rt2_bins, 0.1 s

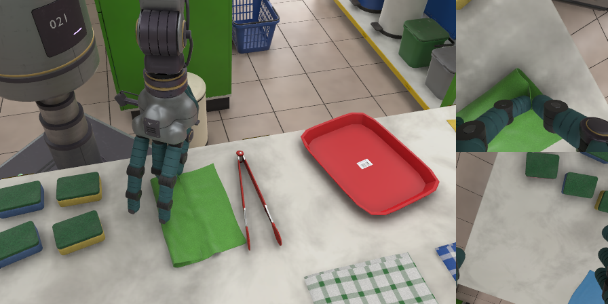R 523 -663 276, 0 0 -100, 34 94 0, 202, tips 0 -119 232, 37 116 235, 0 116 235, -37 116 235. L 644 -163 39, 1 -7 -100, -20 98 -7, 0, tips 0 15 233, 37 -124 232, 0 -12 235, -37 -124 232. Camera 1102 -658 797, -37 58 -72, 85 53 0

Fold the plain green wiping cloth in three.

0 128 128 128 128 128 128 0 128 128 128 128 128 128 128 128 128 128 128 128 128 129 127 128 128 128 255 128 131 129 128 125 126 128 124 131 128 125 127
